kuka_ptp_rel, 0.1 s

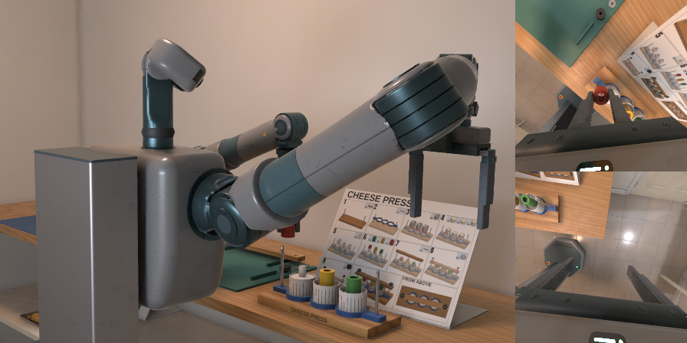R joints 17 118 4 120 -55 94 -152, 352 -483 330, 0 0 -100, 0 -100 0, 128. L joints 86 24 -66 112 -85 112 -40, 521 79 193, 0 1 -100, 79 -61 0, 35. Torso joints 705. Base. Camera -814 -1181 592, 69 71 -14, 72 -70 1

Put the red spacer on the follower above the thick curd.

R: PTP_REL {A1 -0.07, A2 0.06, A3 0.08, A4 0.03, A5 0.04, A6 -0.04, A7 0.04}
L: PTP_REL {A1 -0.83, A2 -1.35, A3 -0.96, A4 -0.18, A5 -1.31, A6 -0.78, A7 0.78}
L: GRIP(24.5)
